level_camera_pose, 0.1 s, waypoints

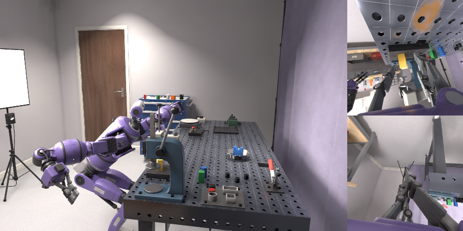R -438 572 1038, 70 60 -38, 48 0 88, 0. L -82 497 1494, 13 51 -85, 99 -1 15, 60. Camera 609, 0 20 98, 100 0 0
R390643509570560462548500588000 L480624624513551415599499515060

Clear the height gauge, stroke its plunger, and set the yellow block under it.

R390643510570561462548500588000 L482619633513552415599500515060
